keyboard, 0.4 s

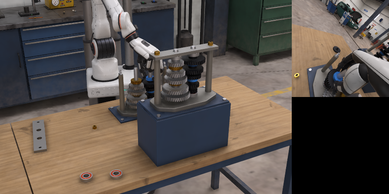R 4 700 1736, -1 100 0, 91 1 -41, 33, tips 21 38 177, 35 92 178, 9 92 178, -14 61 80, -31 59 72. Base. Camera 1676, -1 43 91, 100 2 0

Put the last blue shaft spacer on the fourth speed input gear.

> f1 w1 z6 thumb 0 -6 0 index 0 6 0 middle 0 5 1
